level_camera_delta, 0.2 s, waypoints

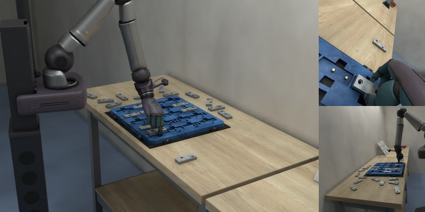R -9 771 1695, 0 100 0, 48 0 -88, 11, tips 15 28 124, 16 66 125, 6 43 69, -10 40 63, -19 34 61. Base. Camera 810, 0 37 93, 100 0 0

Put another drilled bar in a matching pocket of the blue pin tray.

R500507500500500500489t506541480i508456476m500500501r500500499l501501500 B500500500
